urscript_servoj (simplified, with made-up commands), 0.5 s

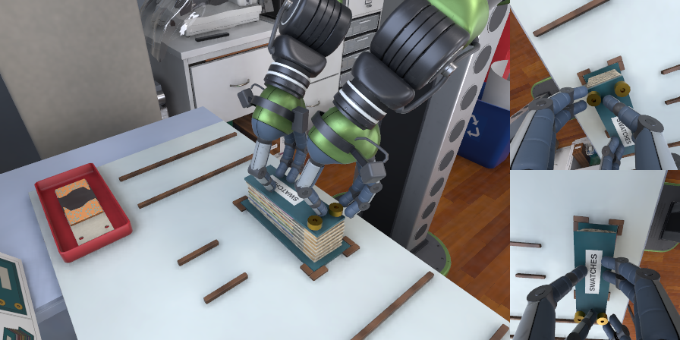R joints -46 15 58 -33 -44 -126, 462 117 94, 0 0 -100, -98 -18 0, 20, tips 0 -19 145, 12 17 146, -12 18 146. L joints 6 -9 87 28 -47 134, 441 220 96, -2 0 -100, 89 -45 -2, 22, tips 0 20 145, 12 -19 146, -12 -19 146. Torso joints 815. Base. Camera 749 465 446, -46 -66 -60, -81 59 -3
right: servoj([-0.8065, 0.2624, 1.0092, -0.5809, -0.7605, -2.1921])
right: rq_move(215)
right: set_thumb([0.000, -0.019, 0.145])
right: set_index([0.012, 0.017, 0.146])
right: set_middle([-0.012, 0.018, 0.146])
left: servoj([0.1009, -0.1619, 1.5173, 0.4913, -0.8227, 2.3376])
left: rq_move(210)
left: set_thumb([0.000, 0.020, 0.145])
left: set_index([0.012, -0.019, 0.146])
left: set_middle([-0.012, -0.019, 0.146])
set_torso([0.815])
set_base([0.000, 0.000, 0.0000])

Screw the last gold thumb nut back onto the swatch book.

right: servoj([-0.8062, 0.2636, 1.0024, -0.5847, -0.7542, -2.1876])
right: rq_move(214)
right: set_thumb([0.000, -0.020, 0.146])
right: set_index([0.012, 0.018, 0.147])
left: servoj([0.0862, -0.1690, 1.5221, 0.4545, -0.7914, 2.3938])
set_base([0.000, 0.000, -0.0001])
